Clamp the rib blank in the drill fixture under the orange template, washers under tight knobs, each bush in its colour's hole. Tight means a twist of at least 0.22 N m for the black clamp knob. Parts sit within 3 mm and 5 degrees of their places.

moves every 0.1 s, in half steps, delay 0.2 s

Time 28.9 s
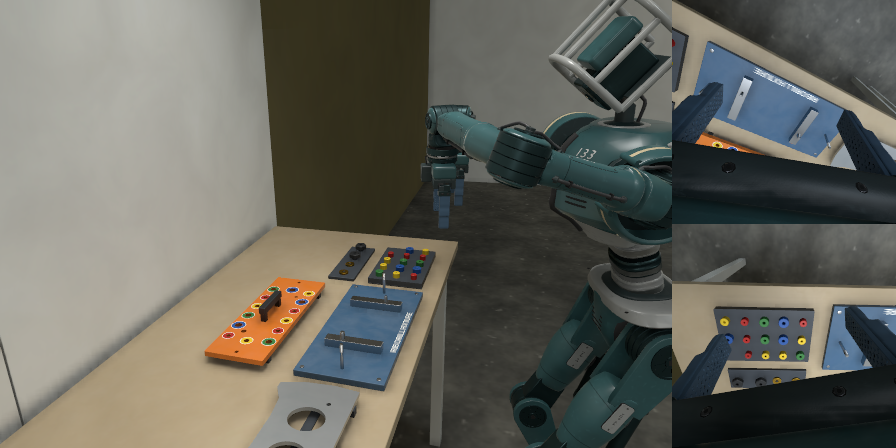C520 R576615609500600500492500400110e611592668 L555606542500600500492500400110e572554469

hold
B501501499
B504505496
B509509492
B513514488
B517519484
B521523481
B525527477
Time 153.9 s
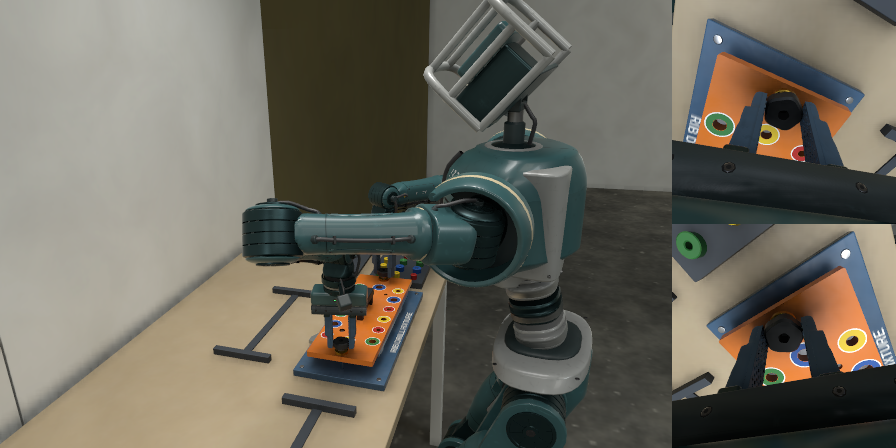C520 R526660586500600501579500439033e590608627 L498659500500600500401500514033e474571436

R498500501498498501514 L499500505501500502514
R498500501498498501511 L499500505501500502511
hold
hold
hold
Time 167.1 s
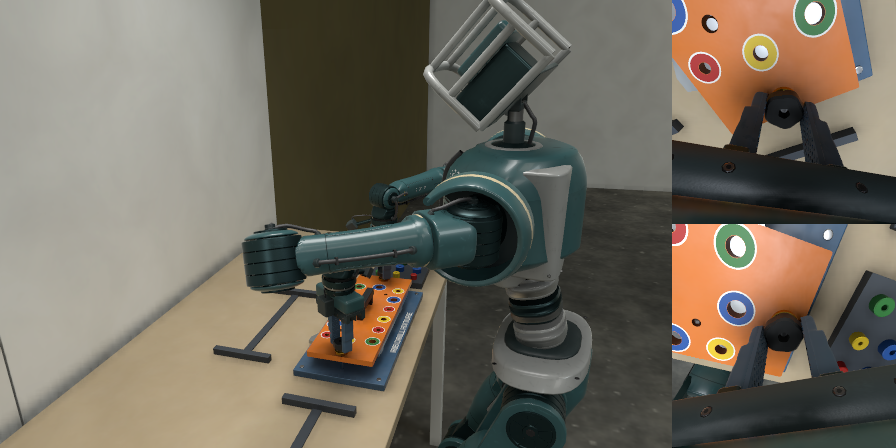C520 R526660587500600500489500599033e588601629 L498659500500600500547500412033e474579433

R498500501500584500500 L498500501498584501500e499486510
R499500503500572500500 L498500501498572501500
R499500503500568500500 L498500501498568501500
R499500503500568500500e502500499 L498500501498570501500
R499500503500570500500 L498500501498570501500
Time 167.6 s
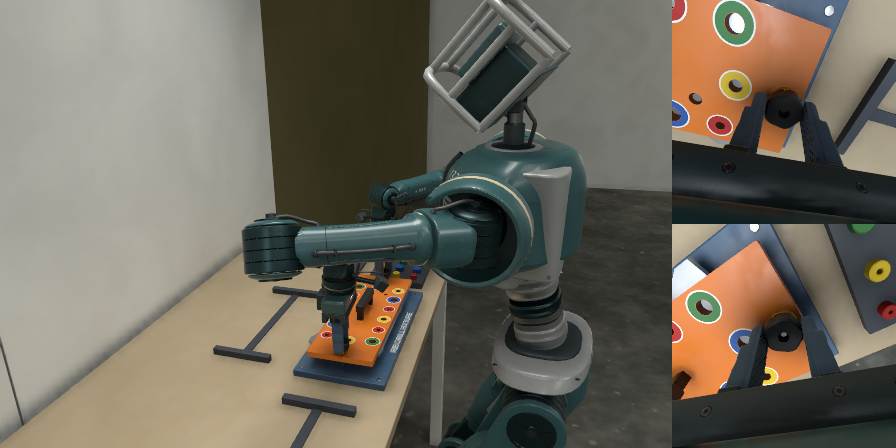C520 R526660586500600500564500577033e589603629 L498659500500600501469501405033e474576434

R499500503500556500500 L498500501498556501500
R501500502500530500500 L498500501498530501500
R500500500500510500500
hold
hold
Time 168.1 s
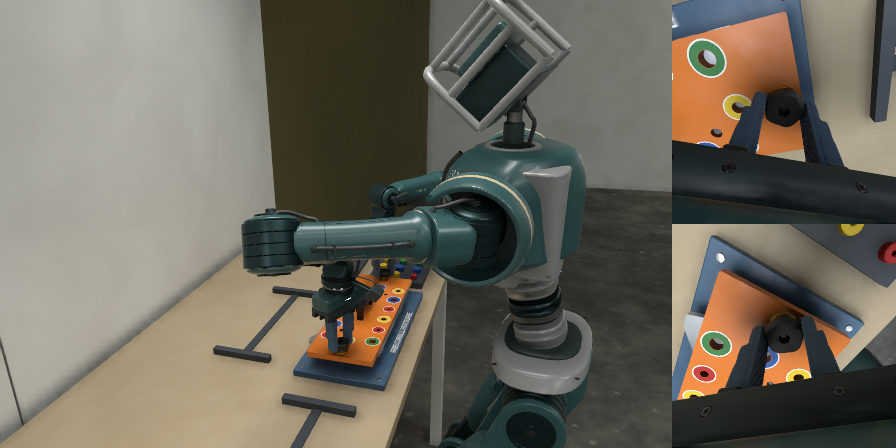C520 R526660587500600500592500539033e589604628 L498659501500600500428500430034e474575435

hold
L501500497
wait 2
R500500500500524500500 L502500496500526500500
R500500500500544500500 L502500496500544500500
R500500500500536500500 L501500497498536501500
L497500499498516501500
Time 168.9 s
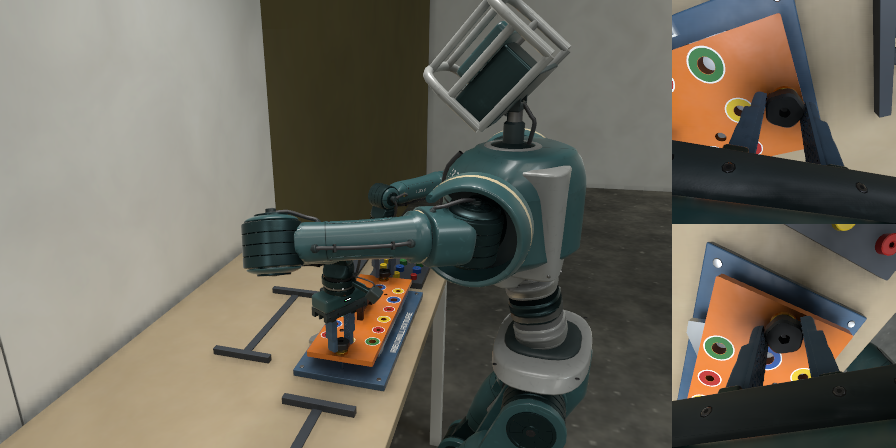C520 R526660587500600500596500528032e589604628 L498659500500600501421500439034e474575435

hold
hold
R500500500500502500515 L498500501500500500514
R500500500500502500507
L500500500
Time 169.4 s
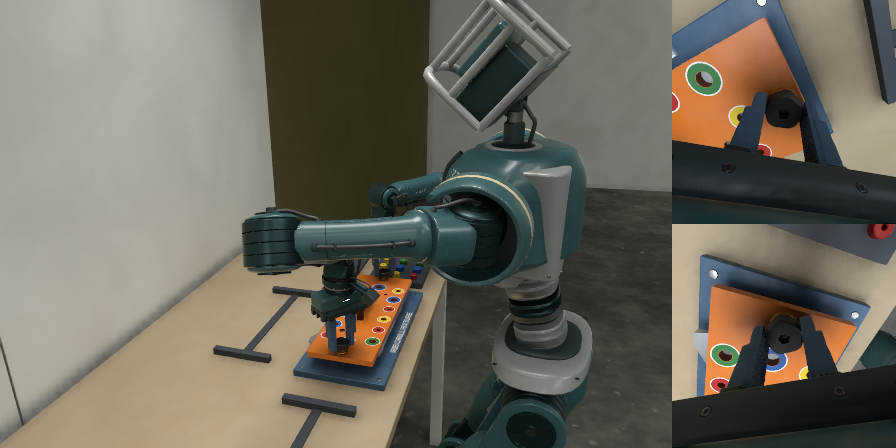C520 R526660587500600500598500519032e589605628 L498659500500600500415500448033e474574435

hold
R500496500 L500496500
R500476500 L500472500
R503458501500498500500 L501444497e507464489
R513464511500488500500 L495422484500496500500
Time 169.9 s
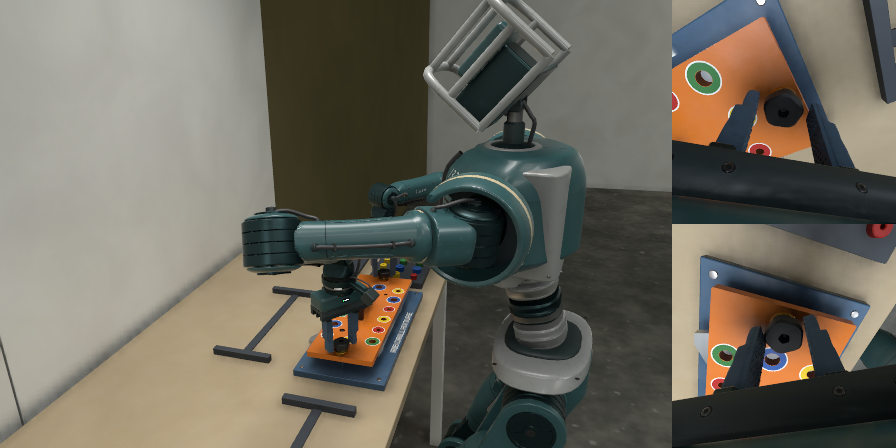C520 R526660587500600500598500518038e589605628 L498659500500600500415500448047e474574435

R526482522500474500500 L488418468500492500500
R534496527500466500500 L477440440500486500500
R537502527500464500500 L468468417500480500500
R537506527500466500500 L463486404499476498500
R535506528500466500500 L460492403499476498500
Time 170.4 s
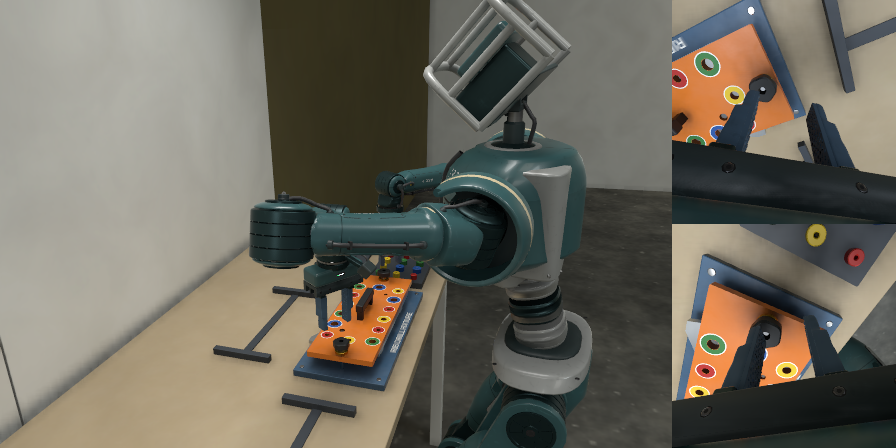C520 R532654591500600500593500536038e595600630 L494642491499600500419500441047e479566422

R536506530500464500500 L460494403500476500500
R536506530500464500500 L462494402498476501500
R536508530500464500500 L462494402497476499500
R536512530500464500500 L461494405497476499500
R536524530500466500500 L466496418498478501500
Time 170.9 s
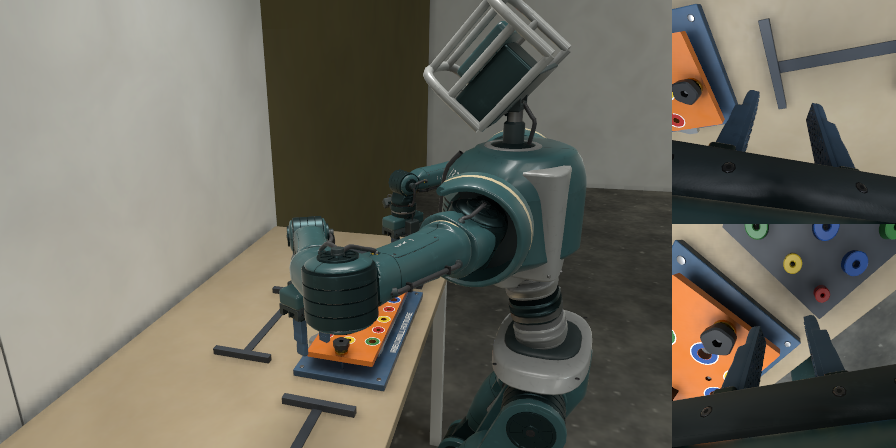C520 R541655599500600500577500564038e608595631 L485639466500600501433501425047e498574394

R534536527500468500500 L474496434498484501500
R524552521500476500500 L485498462
R511558512500486500500 L495500487500496500500
R505540504 L497500499
hold
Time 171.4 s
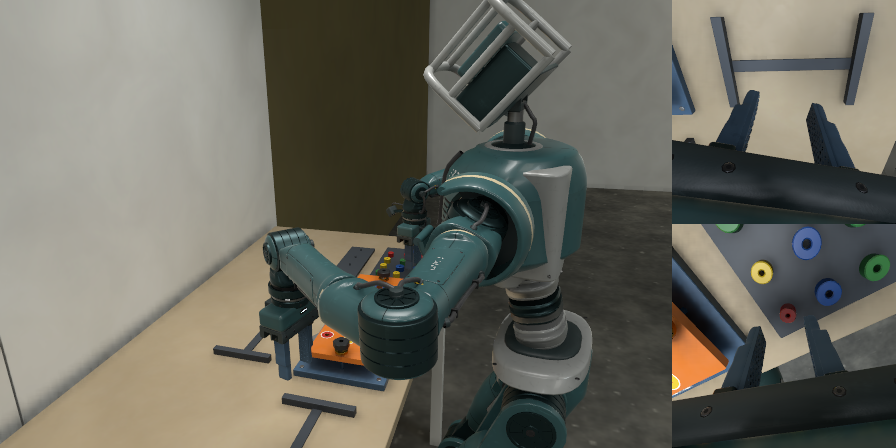C520 R549664606500600500557500582038e618591630 L478638450500600500444500417047e514582383

hold
hold
hold
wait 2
L499500503
hold
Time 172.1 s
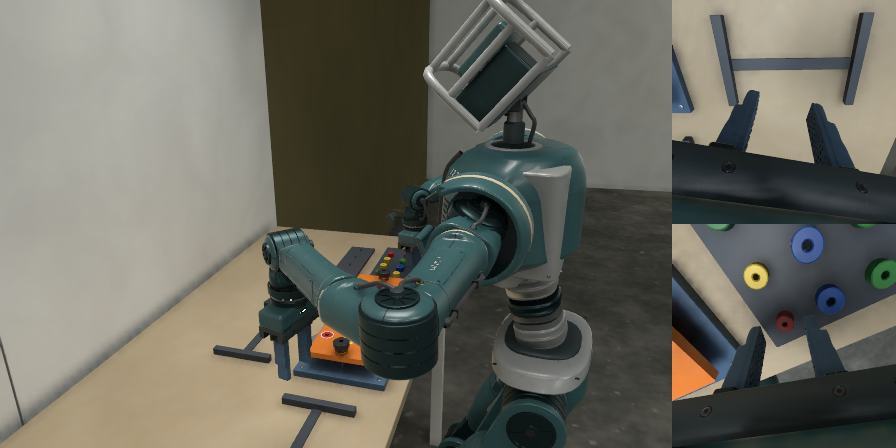C520 R549668606500600500557500582038e618592630 L478638450500600501445500417047e514582383

hold
hold
R498510501500500500495
R498520501
R498524501
R499522503
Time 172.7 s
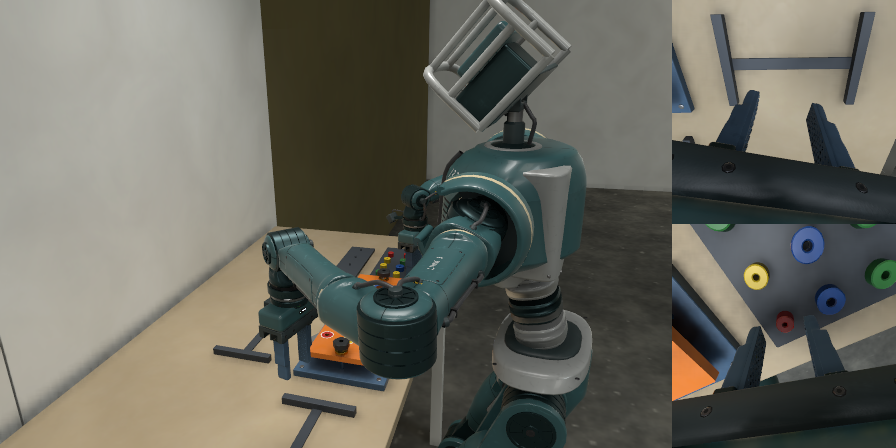C520 R549668606500600500557500582034e618593630 L478638450500600501445500417047e514582384

R498514501
hold
hold
hold
R500500500500500500474
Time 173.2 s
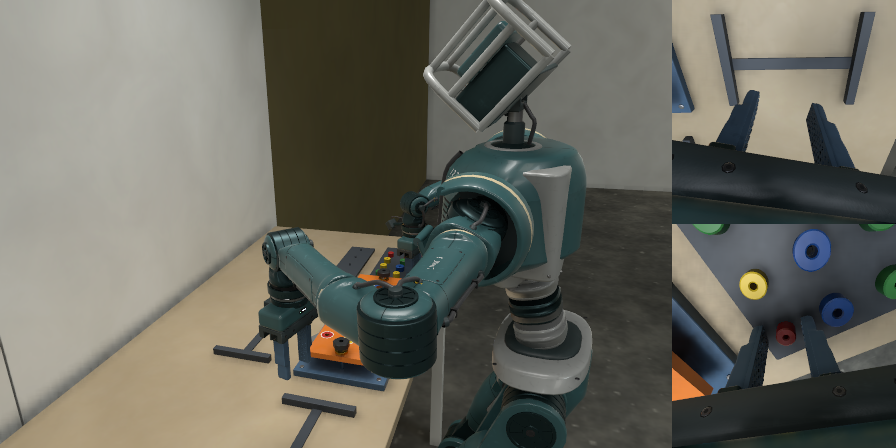C520 R549673606500600500557500583033e617594630 L478638450500600501445500417047e514582384

hold
hold
hold
R500500500
hold
R500494500
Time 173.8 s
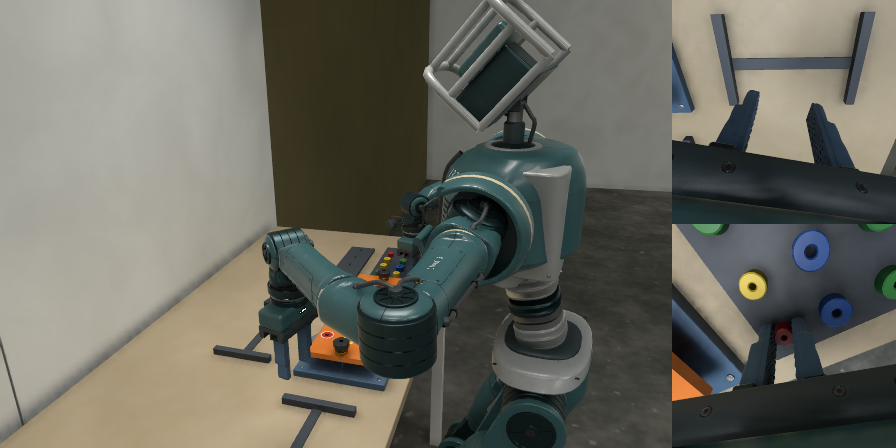C520 R549673606500600500556500583016e617594630 L478638450500600501445500417047e514582384

R500484500
R500470500
R502458499
R497438495500496500500
R491416484500492500500
R478416466499482498500
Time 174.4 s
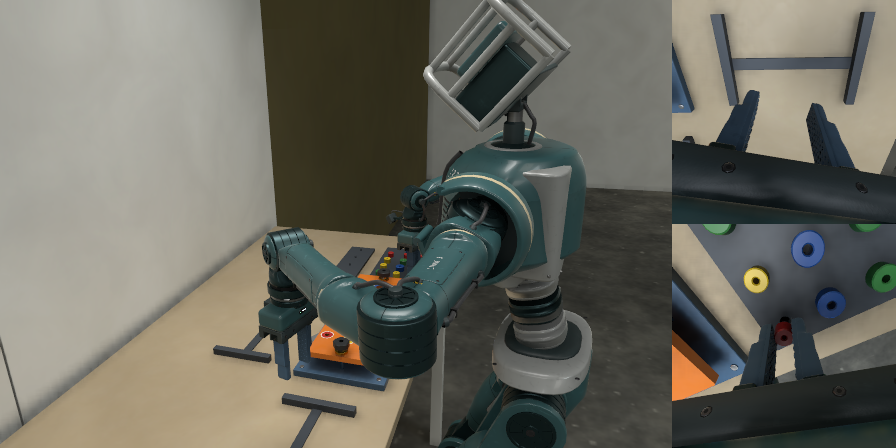C520 R549667606500600500557500582016e618592630 L478638450500600501445500417047e514582384

R463440445499472498500e442510511
R452468429501464497500
R447486424502460499500
R447494424500460500500
R448494426498462501500
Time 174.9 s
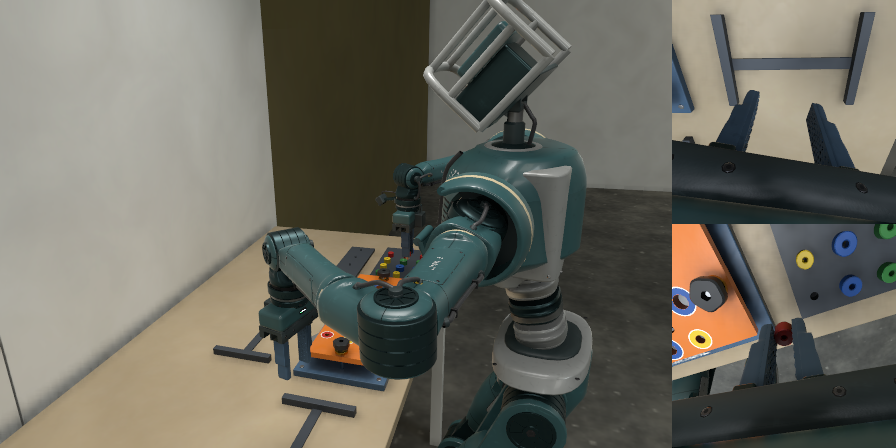C520 R542650596500600500540500592016e608593631 L478638450500600500445500417047e514582384

R448494426498462501500
R448494426500460500500
R448494426501460502500
R448494426501462502500
R448492426498462501500
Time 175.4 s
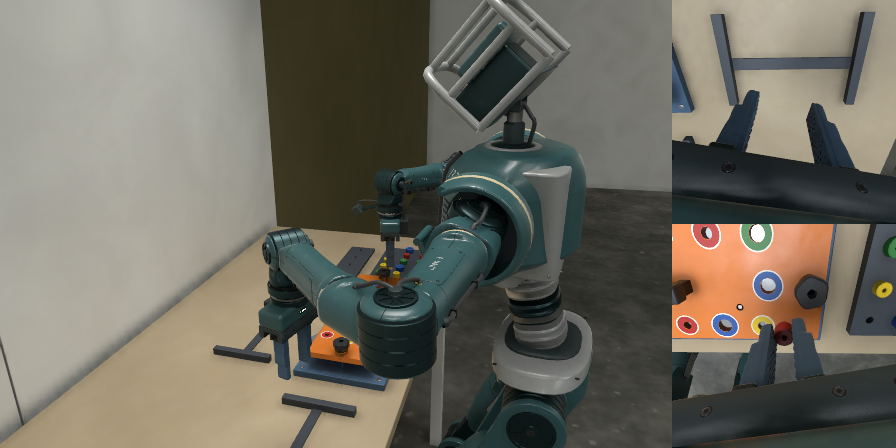C520 R528648576501600500505500600016e582601628 L478638450500600500445500417047e514582384

R447492424498462501500
R447494424500462500500
R448494426500462500500
R448494426500460500500
R448492426498460501500
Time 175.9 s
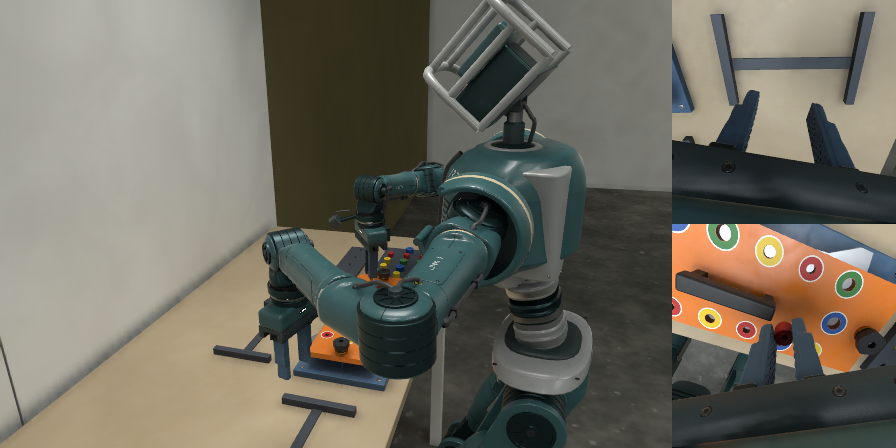C520 R515647556500600500471500596016e558604616 L478638450500600500445500417047e514582384

R447492424498462501500
R447494424498462501500
R447494424499462503500
R447494424499462503500
R450510430500464500500
